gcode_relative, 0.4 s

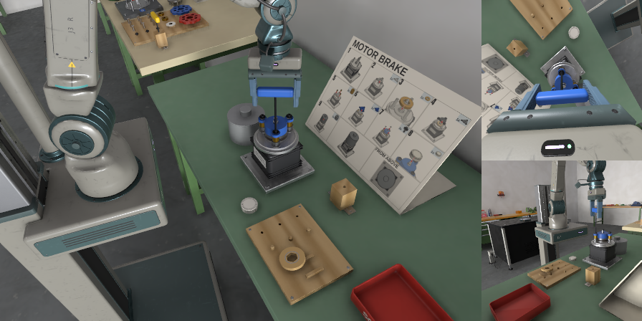R 484 -30 261, 0 0 -100, -90 43 0, 84. Base. Camera 247 -672 737, 15 70 -70, 95 -29 -8

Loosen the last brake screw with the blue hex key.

G91 G1 X0.3 Y0.8 Z0.1 A-0.1 B-0.4 C51.4 S74.1
